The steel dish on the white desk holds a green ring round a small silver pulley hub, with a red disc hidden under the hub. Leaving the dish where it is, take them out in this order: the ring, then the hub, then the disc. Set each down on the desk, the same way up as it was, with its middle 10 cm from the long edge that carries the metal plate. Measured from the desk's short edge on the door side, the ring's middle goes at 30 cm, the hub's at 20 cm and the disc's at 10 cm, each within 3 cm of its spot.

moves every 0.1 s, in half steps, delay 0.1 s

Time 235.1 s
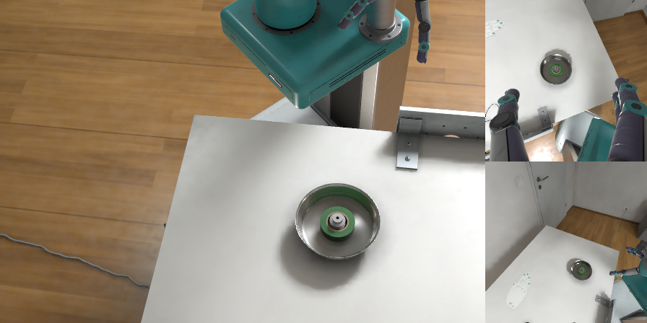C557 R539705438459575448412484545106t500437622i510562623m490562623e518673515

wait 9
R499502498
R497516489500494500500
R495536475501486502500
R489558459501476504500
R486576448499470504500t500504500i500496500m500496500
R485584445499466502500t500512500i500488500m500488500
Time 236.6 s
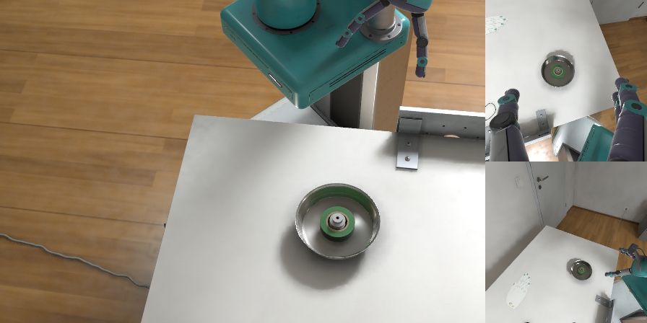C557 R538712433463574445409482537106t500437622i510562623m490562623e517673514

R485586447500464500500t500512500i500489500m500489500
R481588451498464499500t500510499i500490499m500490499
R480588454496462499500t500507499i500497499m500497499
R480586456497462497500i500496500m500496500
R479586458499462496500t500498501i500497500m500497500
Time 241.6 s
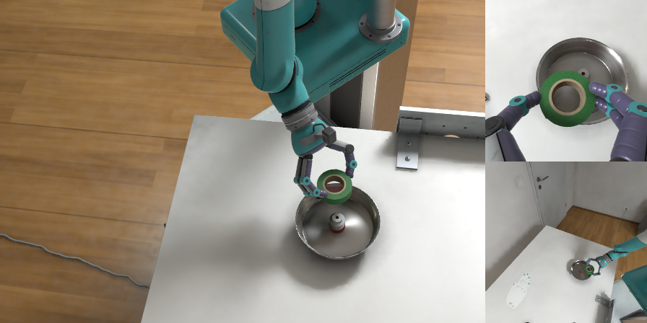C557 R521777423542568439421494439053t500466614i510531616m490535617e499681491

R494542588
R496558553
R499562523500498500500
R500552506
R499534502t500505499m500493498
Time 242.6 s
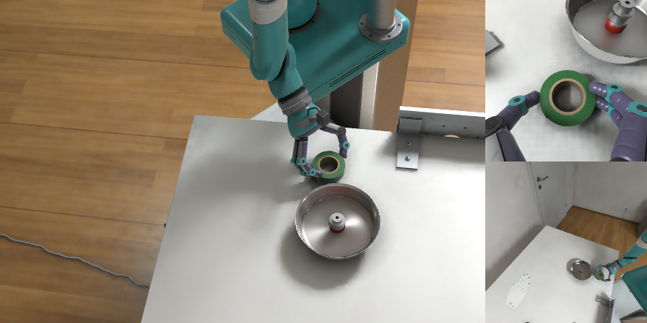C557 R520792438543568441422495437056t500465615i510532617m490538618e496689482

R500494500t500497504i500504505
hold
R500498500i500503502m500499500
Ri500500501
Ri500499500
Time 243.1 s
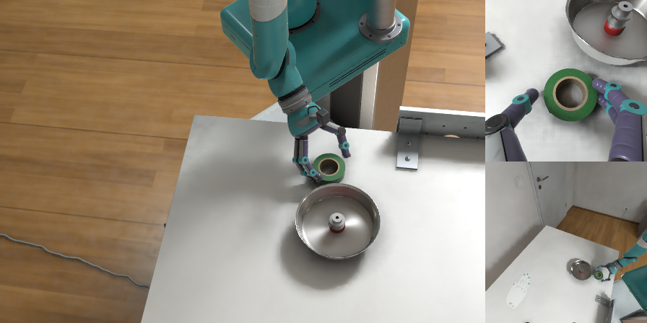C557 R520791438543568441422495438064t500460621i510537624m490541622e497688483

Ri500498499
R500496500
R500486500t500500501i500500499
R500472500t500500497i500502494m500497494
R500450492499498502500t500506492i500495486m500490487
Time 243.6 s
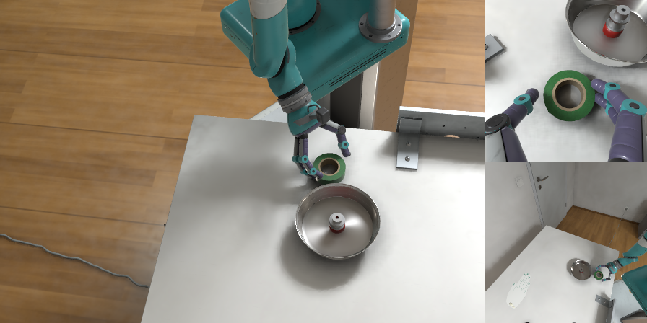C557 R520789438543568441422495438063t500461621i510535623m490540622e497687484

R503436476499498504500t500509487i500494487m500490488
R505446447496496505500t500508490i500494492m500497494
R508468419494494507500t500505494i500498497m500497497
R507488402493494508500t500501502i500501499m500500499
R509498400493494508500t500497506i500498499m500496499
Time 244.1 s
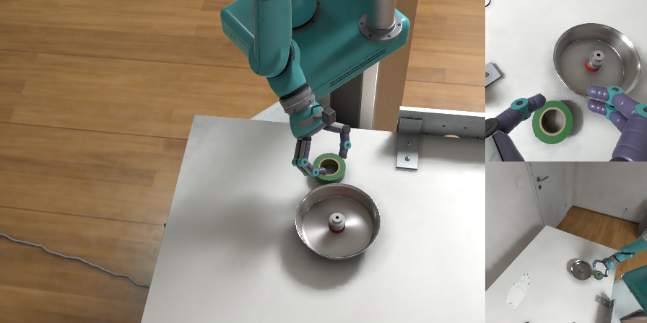C557 R521778425543568440425490435043t500471608i510528609m490529609e499681491

R509500407494494507500t500497501i500499500m500498500
R506502416496496505500i500498500
R504500439497498503500t500504496i500496499m500497499
R503500461t500500498i500499500m500499500
R501500482498500501500t500502499i500498500m500498500
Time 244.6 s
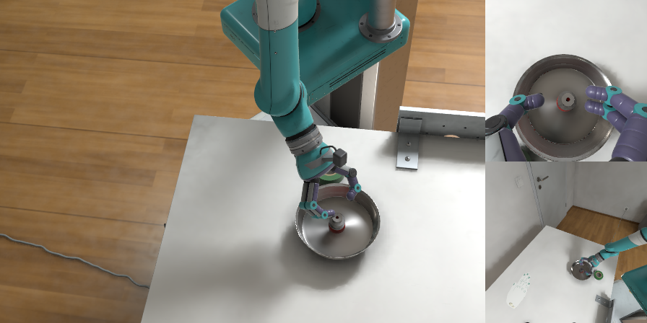C557 R523778405541568440428484432041t500470609i510526608m490526609e500688482

Rt500501499i500502501m500502501
hold
hold
R499510502
R498522501
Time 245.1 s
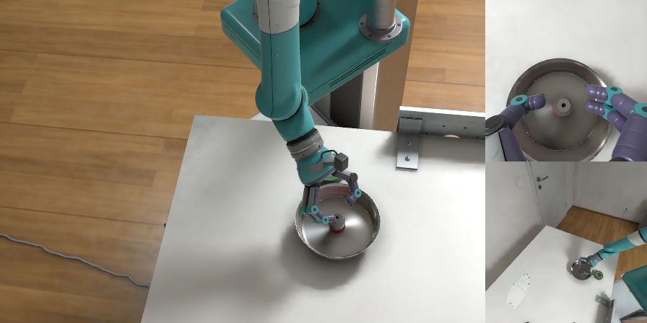C557 R523778404541568439428483433041t500471608i510527609m490527610e501689481

R498538501
R498546499t500505500i500496500m500495500
R500542500t500513500i500488500m500488500
R500528500i500488500m500488500
R499512502i500495500m500494500
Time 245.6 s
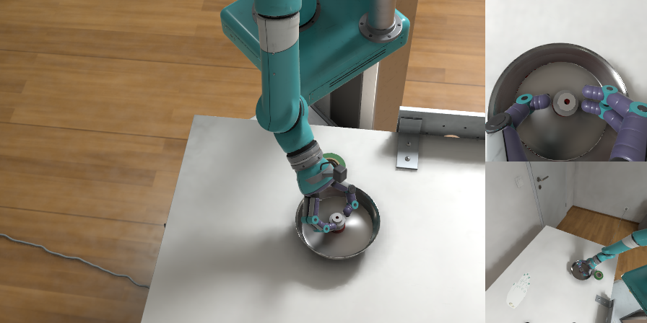C557 R523788404541568439428483433027t500479608i510521609m490521610e500694476

Rt500496500i500498500m500499499
Rt500495499i500500499m500497498
Rt500498498i500498498m500495497
Rt500504498i500494498m500493498
R500500500t500505498m500494499
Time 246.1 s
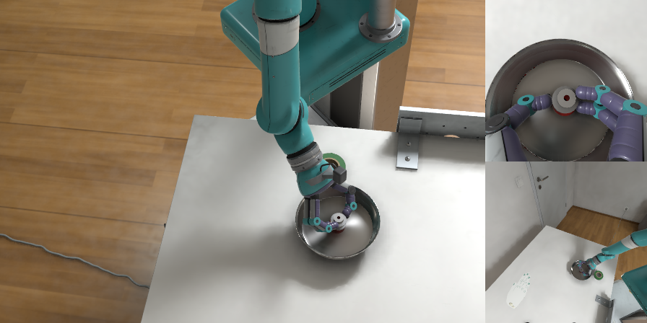C557 R523789404541568439428483433023t500479607i510516608m490516608e500695475

Rt500502501i500501501m500501501
Rt500504499i500500499m500499500
Rt500506498i500498499m500498499
R501494498t500506498i500496499m500496498
R500484500t500507497i500495498m500494497
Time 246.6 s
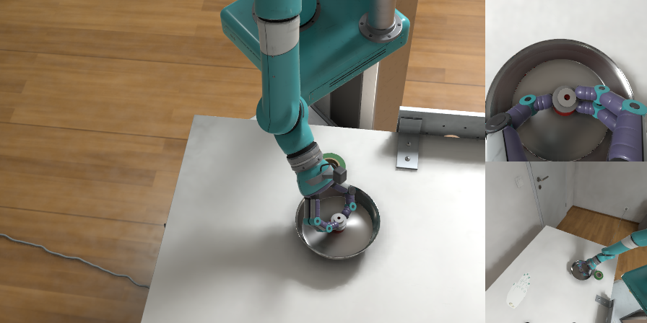C557 R523789404541568439428483433021t500480608i510516609m490516609e500695475

R500470500
R500464500
R498466499
R500476500
hold
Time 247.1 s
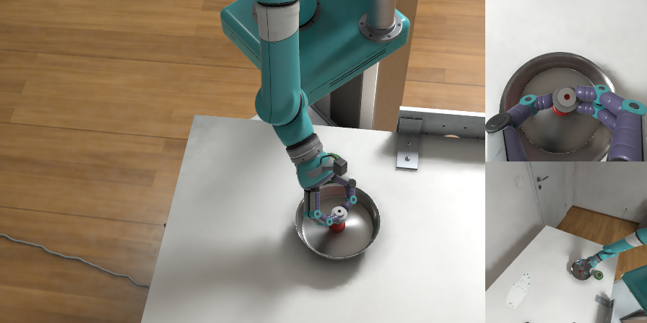C557 R522781404541568439428483433021t500480608i510516609m490516609e500691479

hold
hold
R493500510
R483500522500502500500
R468498543500506500500
R456498562500508500500
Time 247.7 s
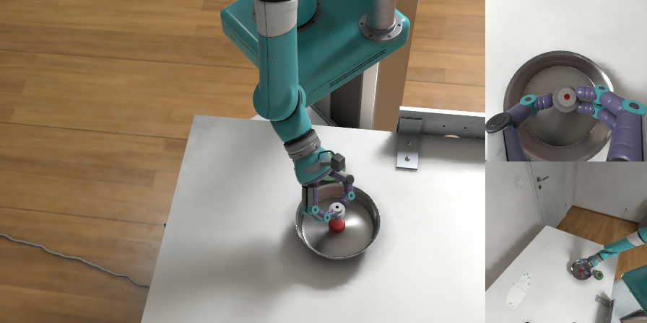C557 R521780406541568439428483433021t500480608i510516609m490516609e500690480

R445500578500512500500
R439500584500512500500
R438502588502514501500
R437504590502516501500
R441518585502516501500
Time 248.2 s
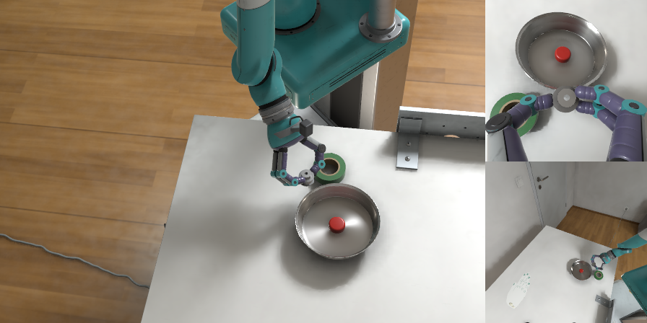C557 R507780425534568435421483441021t500480608i510516609m490516609e494683490

R449536572500516500500
R467554547
R485562521502504501500
R496552505502502501500
R498534501t500505498i500496498m500495498
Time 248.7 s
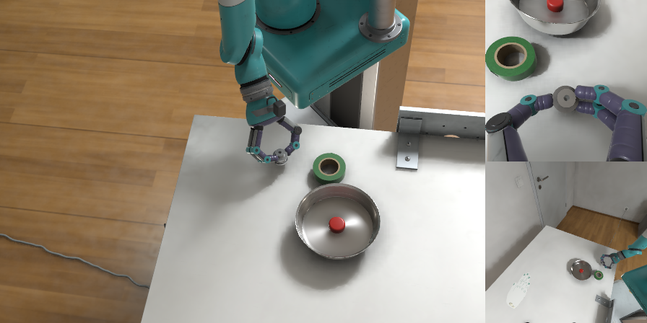C557 R497790440528568432416484449021t500480608i510516609m490516609e485686487

R499516502t500502499i500499499m500498499
R500508500t500499500i500501500m500501500
Rt500498500i500502500m500502500
Rt500496500i500504500m500504500
Rt500495500i500505500m500505501
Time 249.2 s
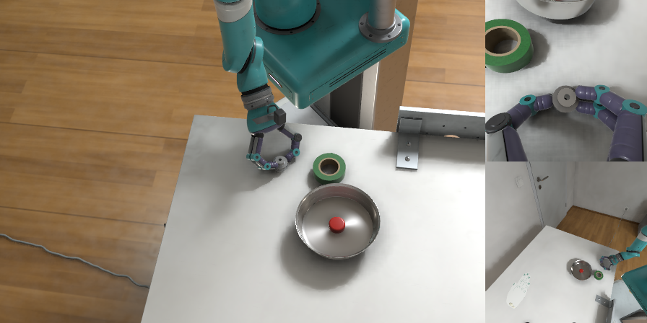C557 R497795440527568432415483450022t500479608i510516609m490516608e483690483

Rt500495500i500508500m500510501
Rt500495501i500506500m500510500
Rm500507500
Rm500501500
hold
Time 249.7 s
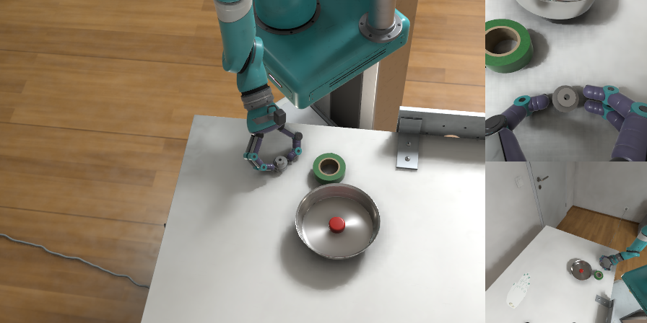C557 R497795440527568432415484450038t500474608i510525609m490527609e483690483

R500498500i500501500
R500490500t500498501
R500476500
R500460500t500500499
R501450498t500501499
R508454481505506506500
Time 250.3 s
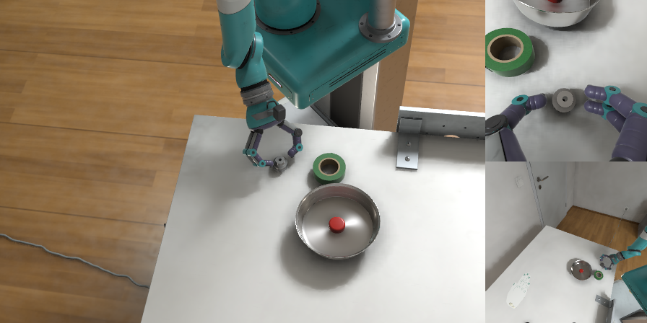C557 R497790440527568432415484450039t500472609i510526609m490526609e485686487

R515462465510512509500t500501500
R523464451513518512500
R528462448515520513500
R532466449519522512500
R532474449522522511500
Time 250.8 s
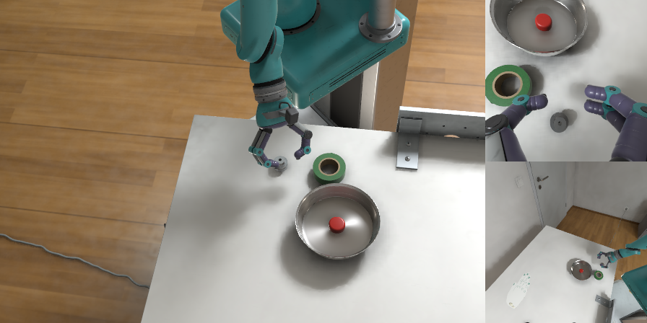C557 R500780431514575436411481458038t500473608i510526609m490526609e497678496

R531484451524522509500
R533490453527520508500
R534496456530518505500
R534500456531516501500
R534504458532516499500
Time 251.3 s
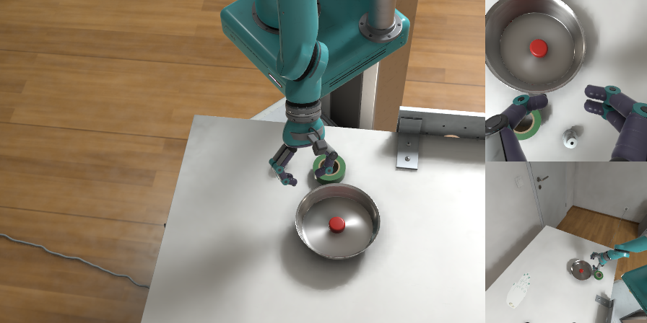C557 R510776418497590456406483471038t500473608i510526609m490526609e507682490

R533506460534516498500
R530512463535514496500
R529516465533514495500
R528520469531512493500
R526522475530512492500
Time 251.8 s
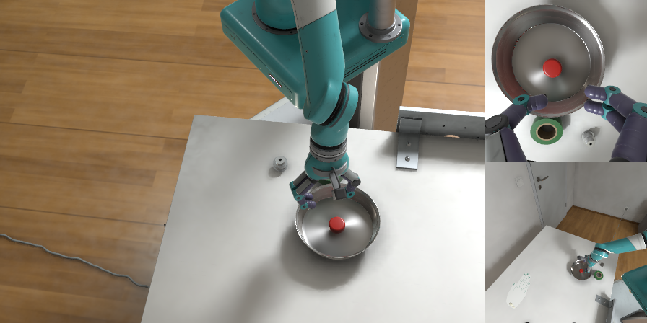C557 R517779409496598482403492479038t500473608i510526609m490526609e510693478

R518520480523508494500
R512516487514506496500
R508508494507504496500
hold
hold
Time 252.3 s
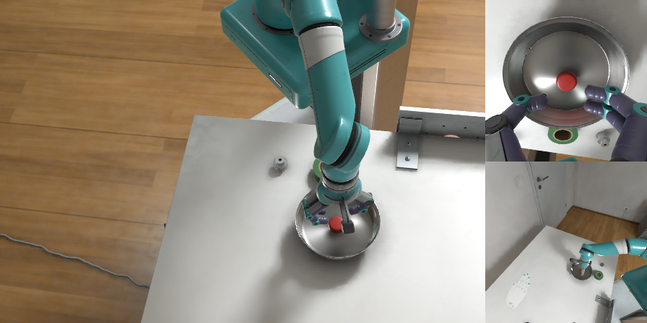C557 R522783405500600500401500485038t500473608i510526609m490526609e512707468

hold
R498510501
R498522501
R499538502
R500546500t500504500i500496500m500496500
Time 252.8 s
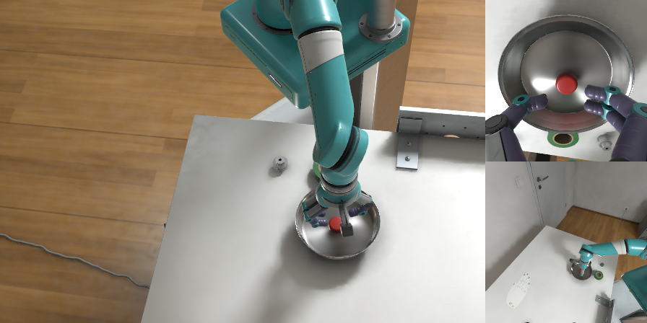C557 R521786405500600500401500485038t500473608i510526609m490526609e512708467

R500540500t500505500i500495500m500495500
R500528500i500495500m500495500
R500512500i500495500m500495500
R500504500t500502500i500495500m500495500
Rt500502500
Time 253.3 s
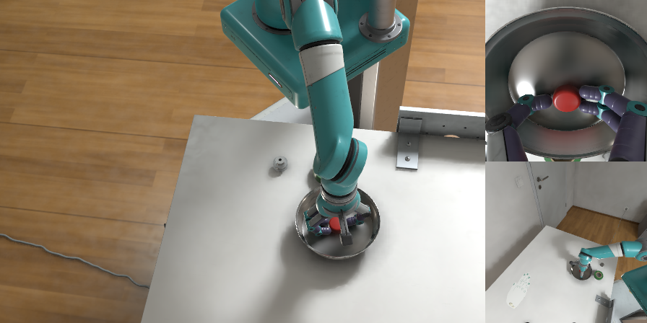C557 R522793405500600500401500485027t500478608i510520609m490520609e512712465

Rt500503500i500500501m500500501
Rt500500499i500499500m500499500
Rt500503498i500496498m500496498
Rt500507496i500493497m500493497
R500500500i500493497m500493497
R500494500t500508497i500492498m500492498
R500484500i500492497
R500464500t500509497m500492497
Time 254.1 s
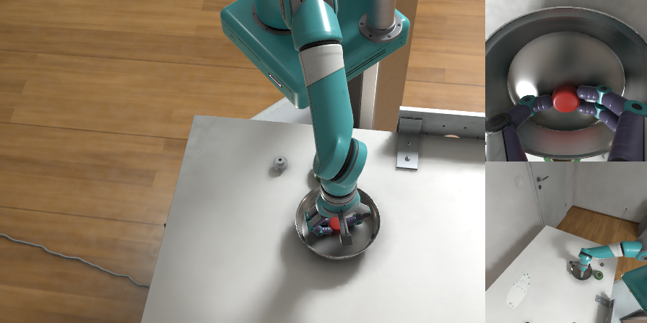C557 R521793405500600500401500485023t500480607i510517609m490517609e512711466

R500448500i500492496
R499450502
R500462500
R500480500
hold
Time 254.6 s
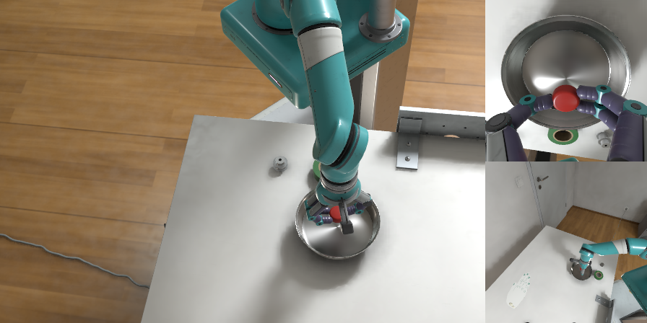C557 R522782405500600500401500485023t500480608i510517609m490517609e512707468

hold
hold
R491500508500502500500
R480500517500504500500t500508497i500492497
R459500532500508500500
R442500545500512500500
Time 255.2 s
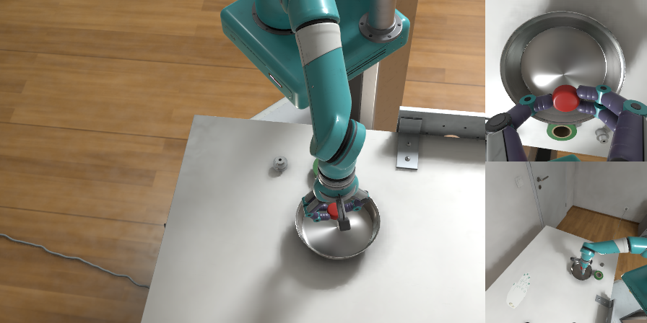C557 R520782407500600500401500486023t500480608i510517609m490517609e511705469

R428498558500516500500
R420498564500518500500t500507497
R418500565502520501500
R415500566502522501500
R417500567502524501500
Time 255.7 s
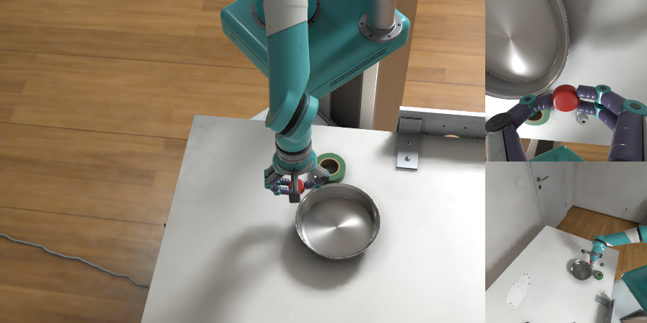C557 R502782421501600499400501500023t500480608i510517609m490517609e502692478

R415498566501524502500
R418500565501526502500
R418504565502526501500
R423520560502526501500
R432538551502524501500
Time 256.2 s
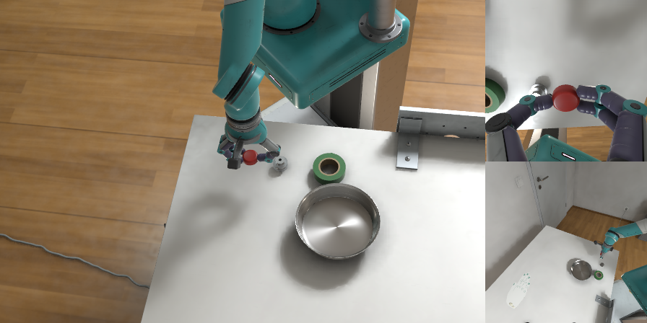C557 R481782438501600499402501522023t500480608i510517609m490517609e492684488

R459554533501516502500
R481558515
R497548503
R500532500500500500500t500505498i500495497m500495497
R500516500t500502499i500498499m500498499
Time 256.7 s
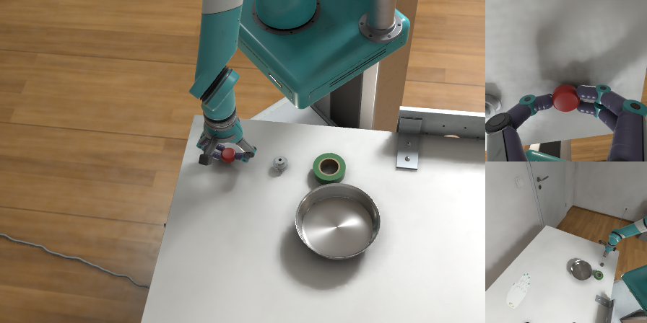C557 R471794446500600500406500533023t500480608i510517609m490517609e486687486

R500508500t500499500i500501500m500501500
Rt500498500i500502500m500502500
Rt500497500i500504500m500504500
Rt500496500i500505500m500505500
Rt500496500i500507500m500507500
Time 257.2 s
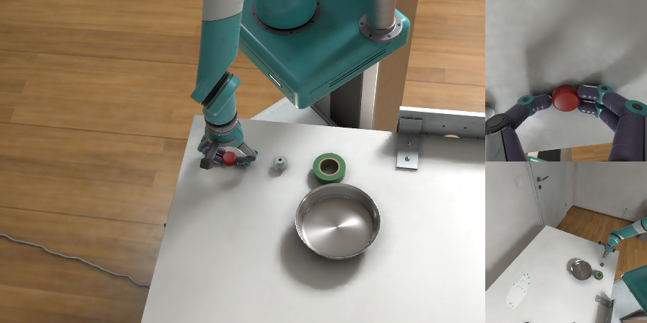C557 R471797446500600500406500534027t500478608i510519609m490519609e485689484

Rt500498500i500507500m500507500
hold
R498498499i500504500
R498484499
R500466500498500501500t500496500i500504500m500504500
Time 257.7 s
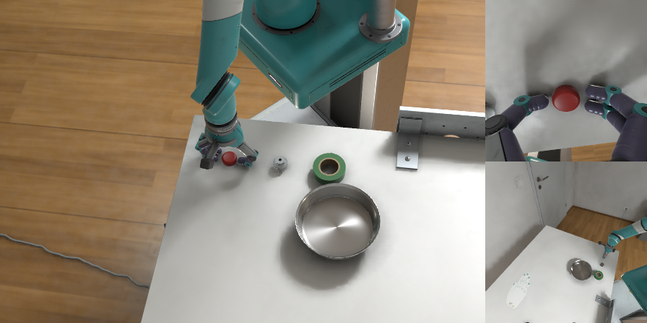C557 R471797446500600500406500534038t500474608i510527609m490527609e485689484

R503438505489500503500t500491505i500508507m500509507
R503414509479500506500t500489507
R506404521472500510500i500506506m500506506
R509410526471500512500m500502502
R508432523479500508500t500499501i500501501
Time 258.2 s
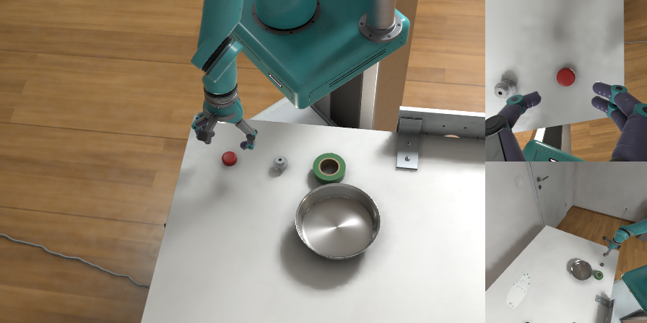C557 R472780447495599487406500533058t500464614i510536616m490536616e490678499

R504454514486500504500
R502478507
hold
hold
hold
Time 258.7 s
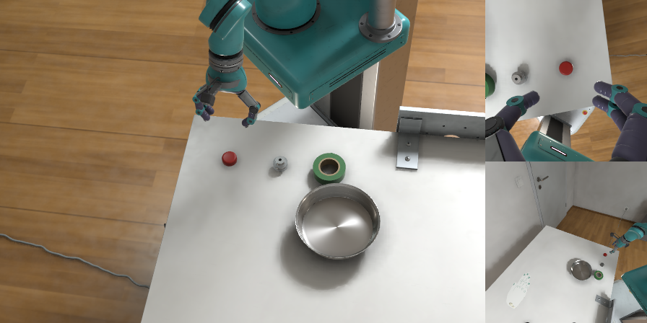C557 R473769451491596475406500534059t500463615i510537616m490537616e495672512

hold
hold
hold
hold
hold
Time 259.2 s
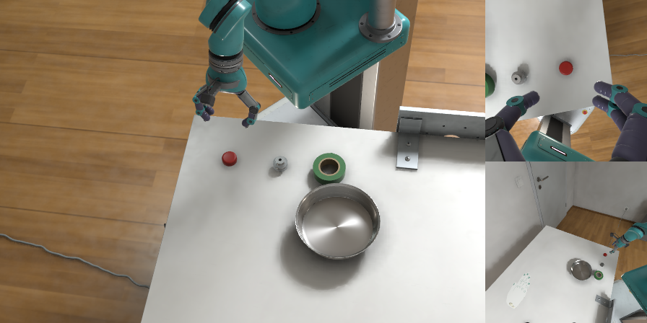C557 R473769451491597476406500534059t500463615i510537616m490537616e495672512

hold
hold
hold
hold
hold
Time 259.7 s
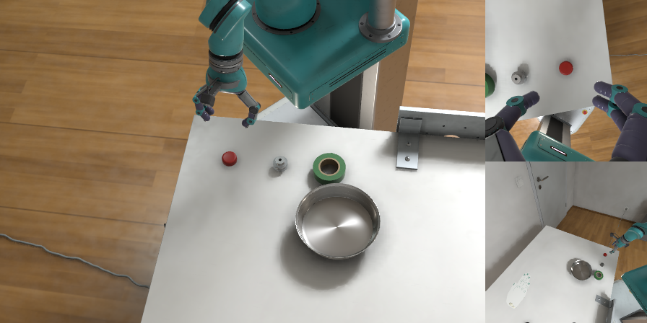C557 R473769451491597476406500534059t500463615i510537616m490537616e495672512

done
